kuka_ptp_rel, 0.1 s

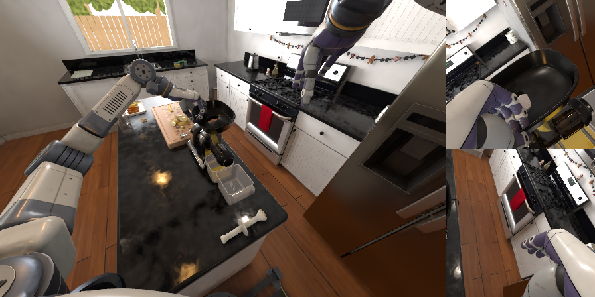R joints 123 31 -81 99 88 -97 68, 515 -79 477, 0 0 -100, 100 0 0, 96, tips 15 -12 123, 21 106 124, 4 106 125, -13 107 122, -28 104 102. L joints 70 50 -43 86 101 -77 -23, 600 232 311, 2 -24 -97, -56 80 -21, 0, tips 13 -36 125, 22 -48 118, 5 -49 114, -12 -81 122, -28 -83 109. Torso joints 832. Base. Camera 131 19 610, 73 17 -67, 23 -97 0

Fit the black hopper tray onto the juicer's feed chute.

R: PTP_REL {A1 0.02, A2 0.02, A3 0.01, A4 0.05, A5 0.02, A6 -0.02, A7 0.03}
L: PTP_REL {A1 0.46, A2 -0.34, A3 -0.39, A4 -0.07, A5 -0.51, A6 -0.32, A7 0.37}
